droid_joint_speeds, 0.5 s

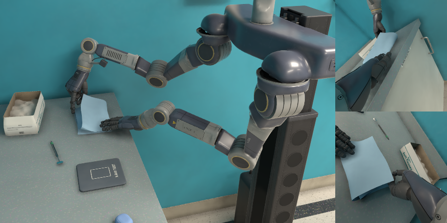R joints 53 60 -34 55 54 -92 -54, 539 -473 907, -14 -9 -99, 82 55 -17, 0, tips 33 78 94, 29 110 122, 5 40 64, -10 38 59, -22 38 55. L joints -89 31 47 81 -20 -48 -4, 402 -249 842, 21 -20 -96, -68 67 -30, 30, tips 56 -104 74, 26 -144 97, 4 -155 100, -18 -145 97, -39 -121 88. Torso joints 568. Camera 604 929 1584, -26 -85 -46, -96 29 1

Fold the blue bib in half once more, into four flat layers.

[0.08, -0.05, 0.01, 0.09, 0.00, -0.05, -0.02, 1.00, 0.000, 0.000, 0.000, 0.000, 0.000, 0.000, 0.000, 0.000, 0.000, 0.000, 0.000, 0.000, 0.000, 0.000, 0.000, 0.00, 0.00, 0.00, 0.00, 0.00, 0.00, 0.00, 0.72, 0.000, 0.000, 0.000, 0.000, 0.000, 0.000, 0.002, 0.004, 0.003, 0.000, 0.000, 0.000, -0.001, 0.000, 0.000, 0.000]
